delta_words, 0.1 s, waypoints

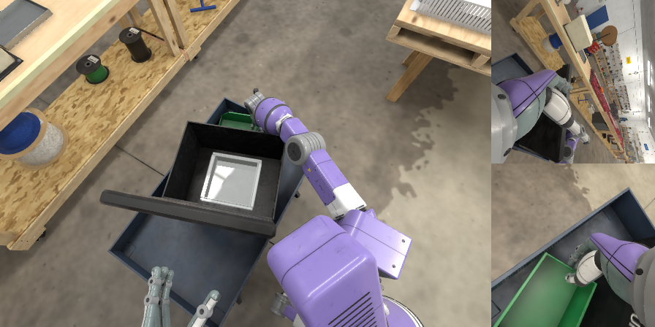R -8 995 564, -49 87 11, 85 50 -19, 15, tips 15 32 125, 24 62 126, 6 61 125, -10 40 66. L -118 405 -37, 27 -1 96, 87 -44 -24, 96, tips 15 12 123, 21 -106 124, 4 -106 125, -13 -107 122. Camera 1762, -5 93 37, 100 6 0

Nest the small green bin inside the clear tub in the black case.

R up 1 tipaway 0 close 7t499508500i500501500m500499500r501500500 L left 1 away 1 tipaway 0
